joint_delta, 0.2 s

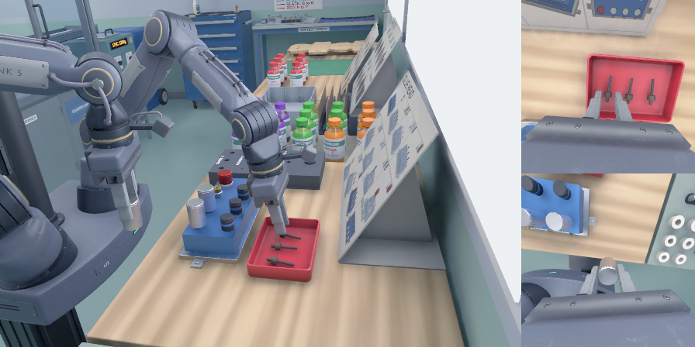R joints 31 3 54 114 -21 74 -162, 332 -170 122, 0 0 -100, 22 -97 0, 33. L joints -25 51 1 76 -29 56 41, 561 -5 -2, 18 0 -98, -1 -100 0, 23. Torso joints 456. Base. Camera 720 -724 475, -23 87 -44, 97 23 -7

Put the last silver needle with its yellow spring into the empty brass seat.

R500500500500500500500467 L491469507475513559483500 B500500500
